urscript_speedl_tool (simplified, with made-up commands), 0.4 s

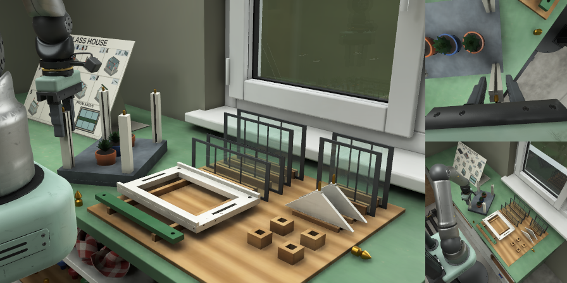R -327 307 1003, 1 100 0, -20 0 -98, 36. Camera 1209, 0 32 95, 100 0 0

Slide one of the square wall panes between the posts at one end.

speedl(in_tool([0.001, 0.000, -0.077, 0.00, 0.00, 0.00]), a=5)
rq_move(171)
